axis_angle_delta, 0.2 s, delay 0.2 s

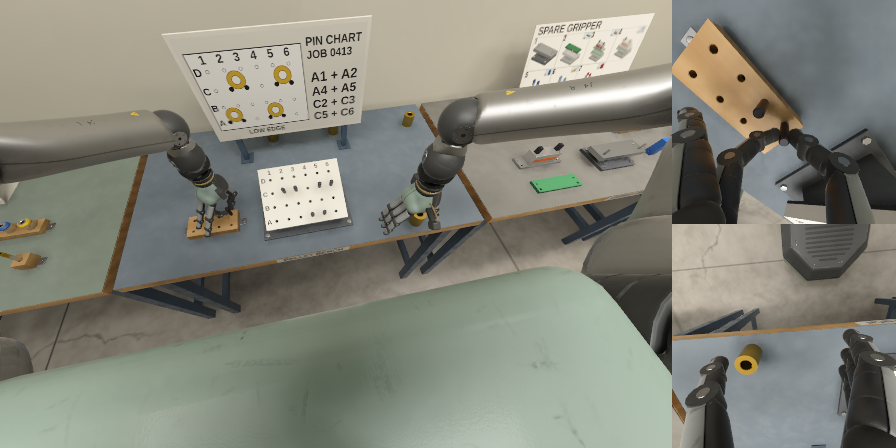R 402 -284 944, 0 0 -100, 0 100 0, 126, tips 0 -75 145, 23 74 147, 0 74 147, -23 74 147. L 588 254 879, 0 0 -100, 71 -70 0, 6, tips 0 13 144, 23 -95 136, 0 -11 146, -23 -98 133. Base. Camera 120 -13 1511, 48 -10 -87, -20 -98 0

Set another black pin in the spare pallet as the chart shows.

right position: 0.0 0.0 0.0; thumb: 0.0 0.0 0.0; index: 0.0 0.0 0.0; middle: 0.0 0.0 0.0; ring: 0.0 0.0 0.0
left position: -1.8 -3.1 4.9; rotation: 0.11 -0.99 0.00 2.3; gripper: 0.0; thumb: 0.0 -1.3 -0.6; index: 0.0 0.4 0.2; middle: 0.0 2.1 -1.0; ring: 0.0 1.0 0.7
base: 0.0 0.0 0.0
